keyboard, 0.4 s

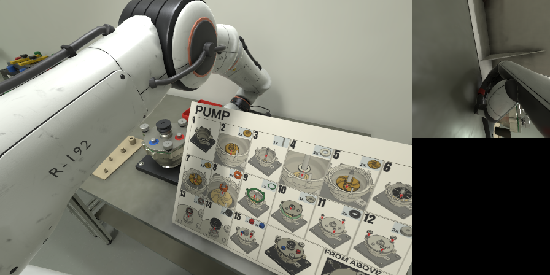R -18 456 447, -64 77 3, -10 -4 -99, 1, tips 24 49 154, 26 82 157, 9 62 100, -14 57 89, -29 56 80. Camera 1321, -3 63 78, 100 5 0

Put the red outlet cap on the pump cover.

> d2 r2 x1 middle 0 1 -3 ring -1 1 -3 little 0 1 -3
